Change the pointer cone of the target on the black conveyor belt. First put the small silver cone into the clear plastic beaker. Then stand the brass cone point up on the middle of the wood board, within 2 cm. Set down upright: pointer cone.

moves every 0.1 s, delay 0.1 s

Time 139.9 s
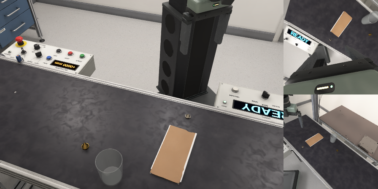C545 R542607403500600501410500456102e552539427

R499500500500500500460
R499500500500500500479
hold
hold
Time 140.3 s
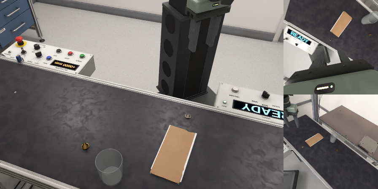C545 R542607403500600501410500456051e552539427

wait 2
R501503500
R501507500e500507500
R500511500e499512500
R500515499e499515500
R500520499e499519500
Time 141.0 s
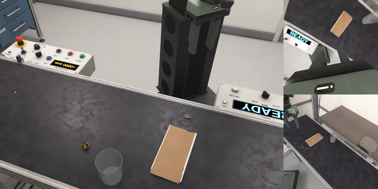C545 R542611403500600501410500456051e552544426

R500524500e499521500
R500527500e499522501
R500529500e499522500
R500529500e499522500
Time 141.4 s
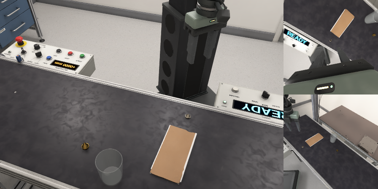C545 R542620403500600501410500456051e552554426

R500528500e499521500
R500529500e499521500
R500529500e500522500
R500528500e500522500
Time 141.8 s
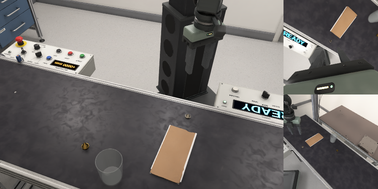C545 R542630403500600501410500456051e552564426

R500528500e500522500
R500528500e499522500
R500528500e499522500
R500528500e500522500
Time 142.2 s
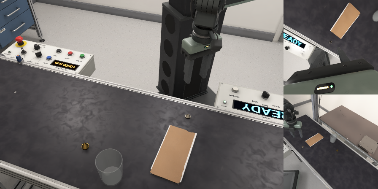C545 R542640403500600501410500456051e552574426

R500528500e500522500
R500528500e500522500
R500529500e500522500
R500528500e500522500
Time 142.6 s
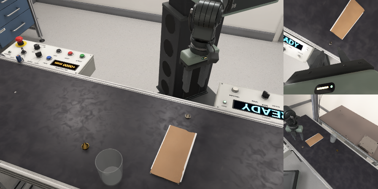C545 R542650403500600501410500456051e552584426

R500529500e500522500
R500529500e500521500
R500528500e500522500
R500528500e500522500
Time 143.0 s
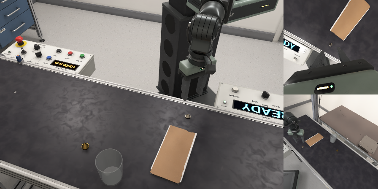C545 R542660403500600501410500456051e552594426

R500529500e500522500
R500527500e500521500
R500526500e500522500
R500523500e500522500
